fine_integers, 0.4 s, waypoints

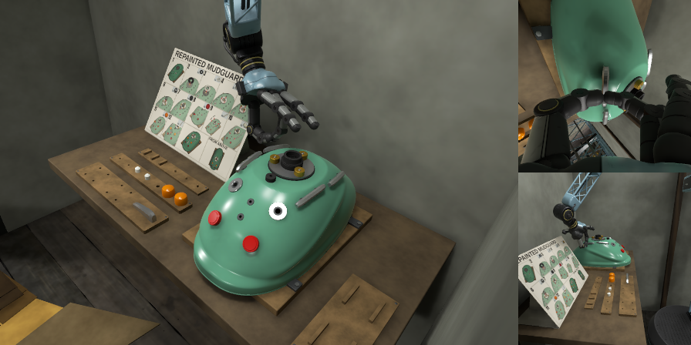R 769 -27 193, -23 -65 -73, -1 -75 67, 0, tips 0 -14 157, 30 108 169, 0 8 159, -30 108 169. Base. Camera 148 -490 626, 64 52 -57, 66 -74 7
76924,-2747,19272,24005,-1211,-2744,0,0,-1360,15710,3034,10799,16947,0,767,15894,-3034,10837,16922,0,0,0

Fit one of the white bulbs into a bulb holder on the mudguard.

71103,10290,18965,27633,-3297,-1237,2001,0,-2271,15869,3034,12552,15636,0,2031,16000,-3034,12473,15670,1,0,-1
